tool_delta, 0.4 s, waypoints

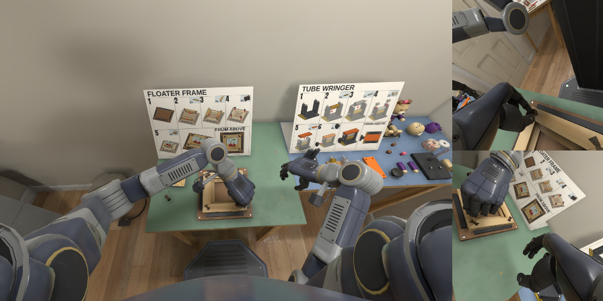R 230 593 253, 0 100 -1, -61 1 79, 38, tips 15 20 124, 24 73 125, 7 73 125, -10 40 66, -21 39 59. L 44 638 194, 1 100 -2, -78 2 63, 0, tips 15 -38 125, 16 -56 125, 7 -44 65, -10 -42 58, -22 -41 53. Base. Camera 710, 0 84 55, 100 0 0

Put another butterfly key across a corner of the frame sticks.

R500500500t500500500i500500500m500501500r500500500l500500500 L489489515500499501500t501492498i501508498m500500500r500500500l500500501 B500500500
